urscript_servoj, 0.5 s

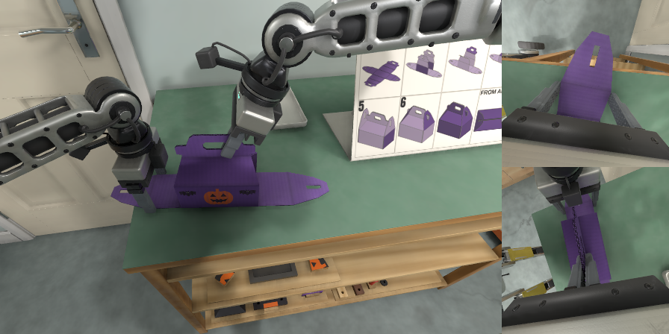R joints 107 34 -109 106 -73 53 -16, 434 -32 123, 7 42 -91, 99 -16 0, 4. L joints 68 32 -76 94 -109 93 139, 461 128 12, 0 0 -100, 99 -16 0, 89. Torso joints 373. Base. Head -10 48. Camera 117 -14 424, 66 -12 -74, -18 -98 0
servoj([1.8597, 0.5945, -1.9070, 1.8486, -1.2683, 0.9213, -0.2718]) # right
rq_move(246) # right
servoj([1.1820, 0.5616, -1.3213, 1.6354, -1.8965, 1.6219, 2.4340]) # left
rq_move(49) # left
set_torso([0.373])
set_base([0.000, 0.000, 0.0000])
set_head([-0.1827, 0.8378])

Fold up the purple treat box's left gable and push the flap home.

servoj([1.8454, 0.5927, -1.9153, 1.8471, -1.2799, 0.9076, -0.2692]) # right
rq_move(253) # right
servoj([1.1852, 0.5623, -1.3191, 1.6368, -1.8925, 1.6257, 2.4342]) # left
rq_move(70) # left
set_base([0.000, 0.000, 0.0004])
